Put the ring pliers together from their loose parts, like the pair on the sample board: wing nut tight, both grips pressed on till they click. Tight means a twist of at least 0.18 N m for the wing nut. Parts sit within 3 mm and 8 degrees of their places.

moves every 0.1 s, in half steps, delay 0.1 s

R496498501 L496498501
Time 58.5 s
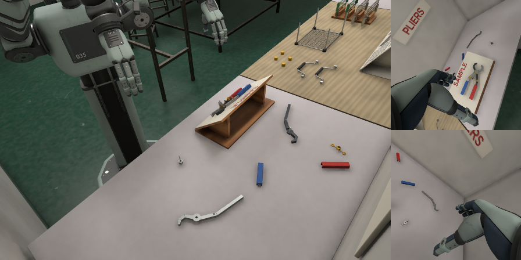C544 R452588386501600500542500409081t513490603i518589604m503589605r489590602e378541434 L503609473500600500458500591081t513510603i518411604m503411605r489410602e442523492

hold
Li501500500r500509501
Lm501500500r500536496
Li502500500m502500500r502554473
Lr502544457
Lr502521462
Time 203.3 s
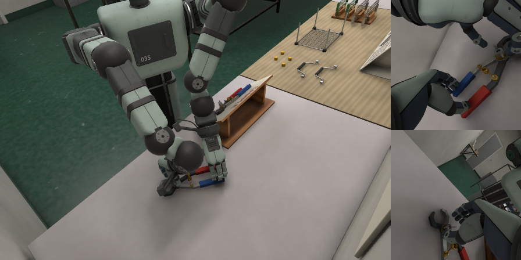C544 R465660363500600501434500575036t513515605i517564605m503563606r490564602e442579392 L495665371500600498473502596038t513486604i518436605m503436605r490435602e514561427

R503500497502446499500e523526514
R503500497502456499500e515526508 Lt502496500
R499502498500472500500e512520505
R500500500500484500500 Li500499500
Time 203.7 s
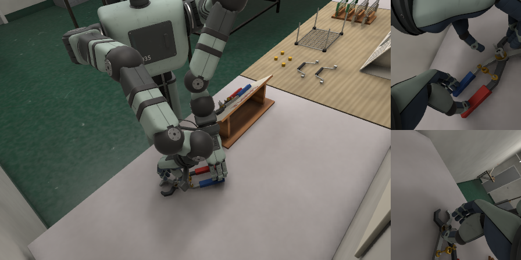C544 R466660362500600501410499543036t513515605i517564605m503563606r490564602e447584395 L495665371500600498473502596038t513486604i518436605m503436605r490435602e514561427

hold
Lt502496501
Li500500501m500501500
hold
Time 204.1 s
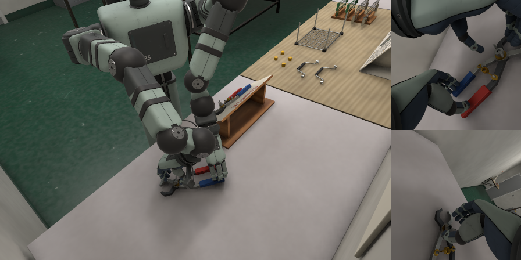C544 R466660362500600501407499537036t513515605i517564605m503563606r490564602e448585396 L495665371500600499473501596038t513485604i518435605m503435605r490435602e514561427

hold
hold
R497502499
R497504499 Lt502497499
hold
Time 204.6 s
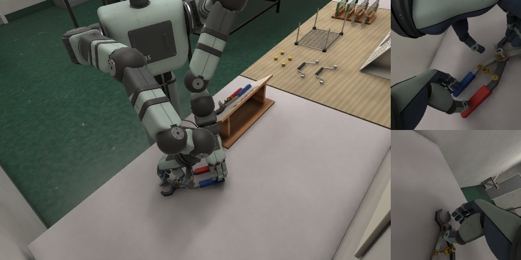C544 R466660362500600501407499537036t513515605i517564605m503563606r490564602e448585396 L495665371500600499473501596037t513485605i518436606m503436605r490435602e514561427

Li500500499
hold
hold
R500504500e498514492
R498508501t500503500i500499500m500498500r500499500e495518491 Lt501497500
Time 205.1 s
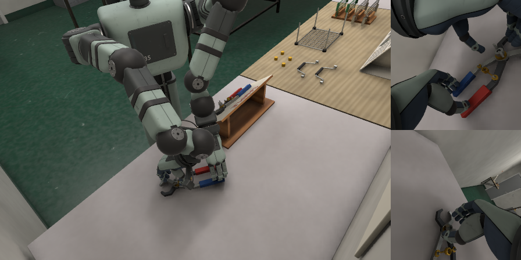C544 R466660362500600501407499537036t513515605i517564605m503563606r490564602e448585396 L495665371500600499473501596037t513485604i518436605m503436605r490435602e514561427

R498512501t500506500i500496500m500495500r500496500 Lm500499500
R498510501t500506500i500495500m500494500r500495500
R499508503500502500500t500506500m500494500r500495500 Li499500501m500499501
R500502500500506500500t500505500i500496500m500494500r500496500 Lt501498500
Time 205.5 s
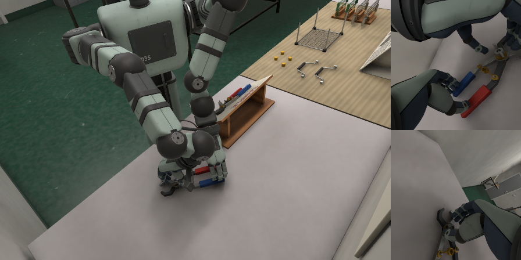C544 R466662362500600501407499537027t513520605i517560605m503559606r490560602e448588395 L495665371500600499473501596037t513485604i518436605m503436605r490435602e514561427

R498500501500516500500t500505500i500496500m500494500r500496500 L500518506
R496500501500528500500t500505500i500496500m500494500r500496500
R495500504500548500500t500505499i500496500m500494499r500496500
R493500504500570500500t500505499i500496500m500494499r500496500
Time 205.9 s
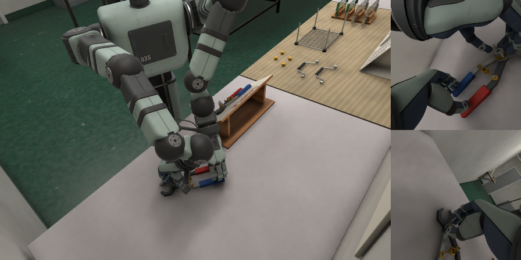C544 R466662362500600501412499548015t513526605i517556605m503552606r490555602e446588393 L495665371500600498473502596036t513485604i517436605m503436605r490435602e514561427

R494500506500590500500t500501500i500496500m500500499r500496500
R494500508500606500500t501500500i500495500r500495500
R497500509501612502500i500495500r500501500
R497500511501614502500t500501500i500495500r500501500
